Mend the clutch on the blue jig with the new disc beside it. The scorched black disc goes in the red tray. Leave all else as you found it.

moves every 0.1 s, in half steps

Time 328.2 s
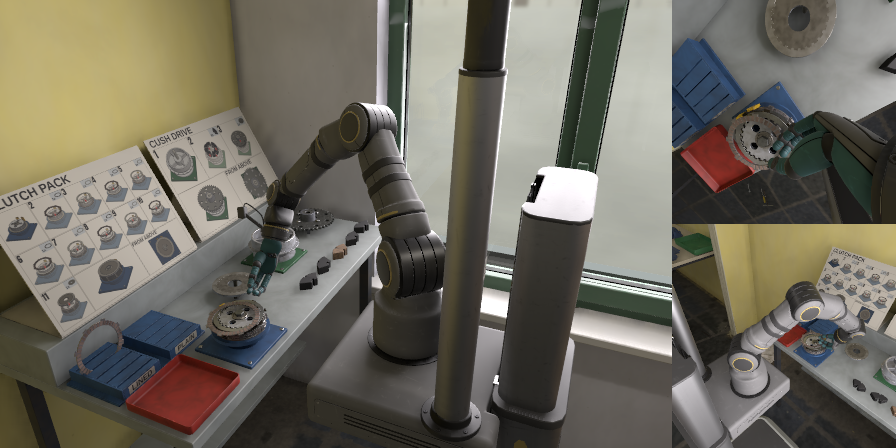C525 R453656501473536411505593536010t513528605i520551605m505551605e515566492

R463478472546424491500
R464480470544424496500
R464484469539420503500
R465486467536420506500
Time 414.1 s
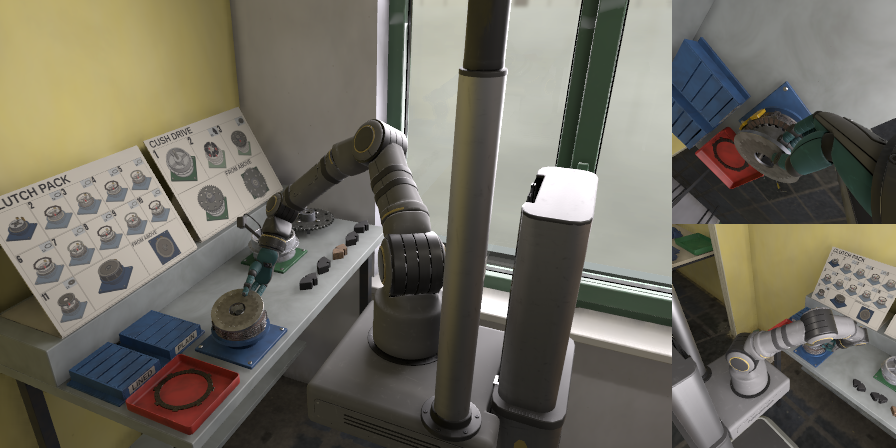C525 R450661502464520409504598520000t513535603i519547604m505547604e522579506

hold
hold
R502502501508500496500t501515493i499492497m500495498e501494496
R501504503515500495500t500512495i499493498m500496499
R501506503522500493500t500510496i499494498m500497499
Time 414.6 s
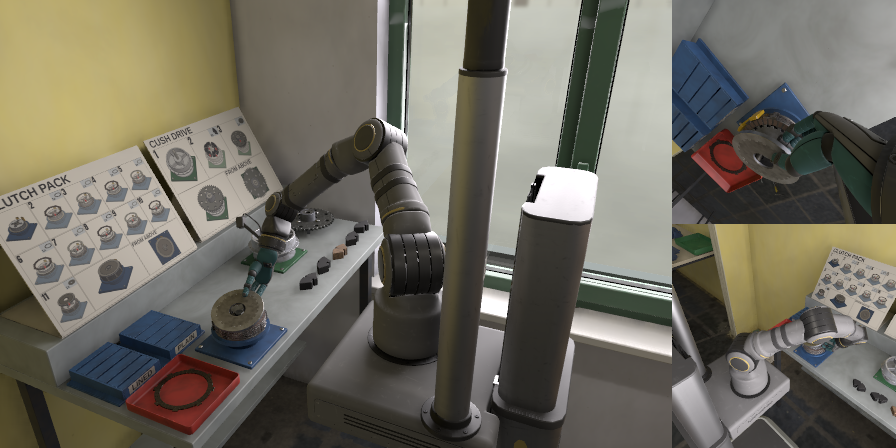C525 R450662503464524410505597524000t513535603i520547605m505547604e522578505

R499506502524500491500t500509497i499495498
R501506503522500491500t500508497m500497499
R501506503522500491500i499496498
R501506503522500491500t500507497m500497499
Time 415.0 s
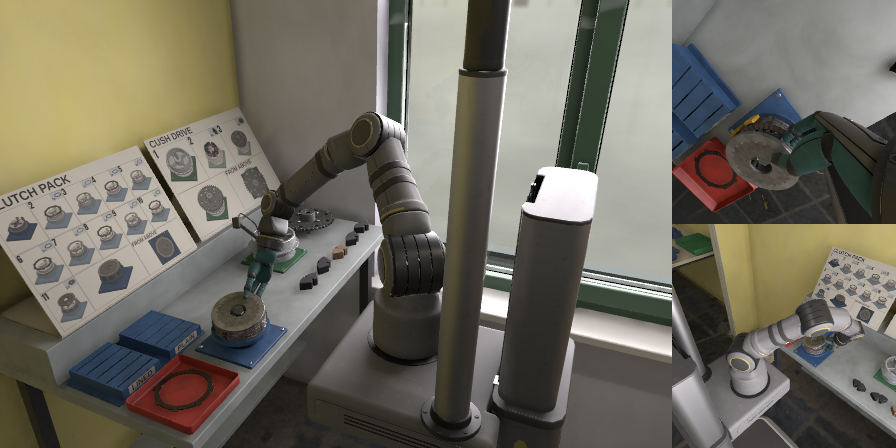C525 R450663503465537414510593536000t513536603i519547605m506548605e521574502

R501506503524500491500t500506497
R499504502524500491500t500505498i499495498
R499504502523500493500
R499504502522500493500
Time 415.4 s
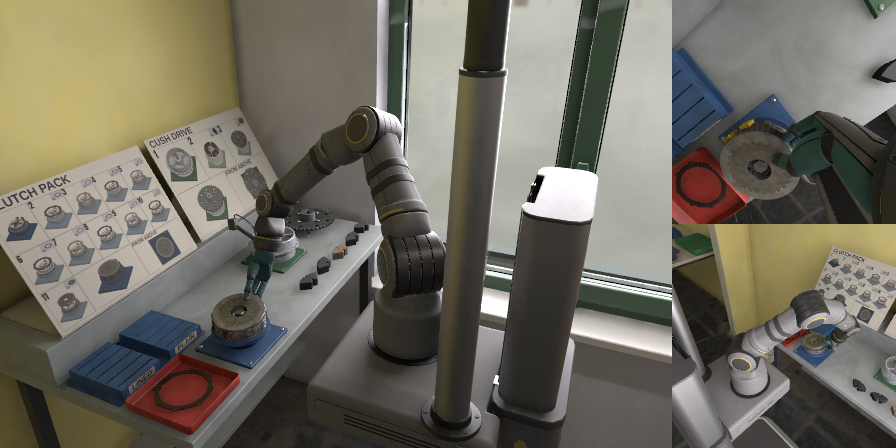C525 R450665503467550420514587548000t513536602i519548604m506547605e518570497

R499504502519500494500
hold
hold
hold
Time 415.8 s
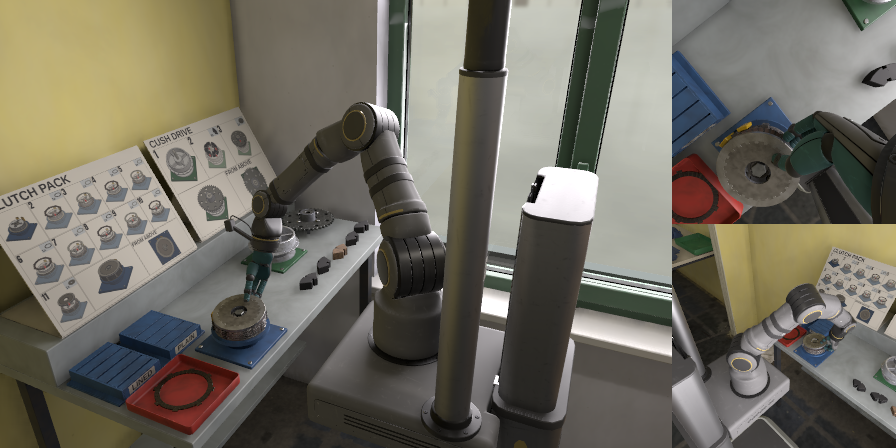C525 R450665504469557424516582555000t512535603i519548605m506546605e517567495

hold
R500500500501500498500t501503499i500497499m500499499
R500500500501498496500t500501500i500499500m500501500
R498498499500498494500t500499500i500501500
R498496499t500499500i500501500m500502500
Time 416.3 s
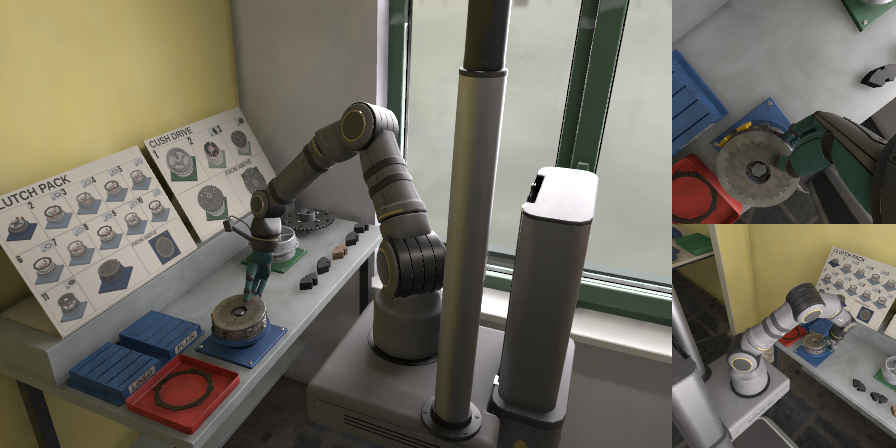C525 R450665504470558424517581555002t512533603i519550605m506547605e516567494

R499496497499500496500t500498500i500502500m500503500
R499494497499500496500t500498500i500502500m500503500
R500496500t500498500i500502500m500503500
R501498503
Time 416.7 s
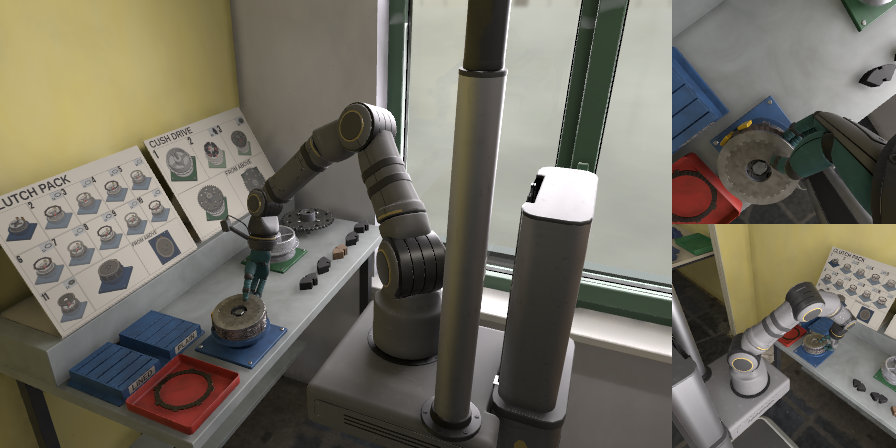C525 R450664503472559424519581555007t512531603i519552605m506550605e515567494

R502500505501500498500
R503502510
R504502512i500499500
R505504515498500499500i500498500m500502500
